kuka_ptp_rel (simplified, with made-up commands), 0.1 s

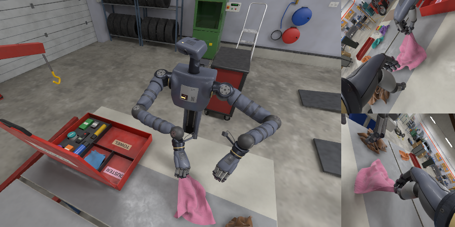R joints 76 6 -79 83 41 -63 35, 602 133 173, 24 -2 -97, 72 68 16, 0, tips 15 44 123, 21 54 124, 4 55 124, -12 51 121, -28 54 109. L joints 47 70 -40 111 78 -65 4, 519 316 183, 1 0 -100, -87 50 -1, 50, tips 15 -15 125, 21 -79 126, 4 -79 126, -13 -80 122, -28 -82 110. Torso joints 708. Base. Camera 1011 228 982, -69 -28 -67, -38 92 1

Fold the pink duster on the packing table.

R: PTP_REL {A1 0.48, A2 1.52, A3 0.90, A4 2.37, A5 -0.37, A6 -1.51, A7 1.49}
L: GRIP(50.0)
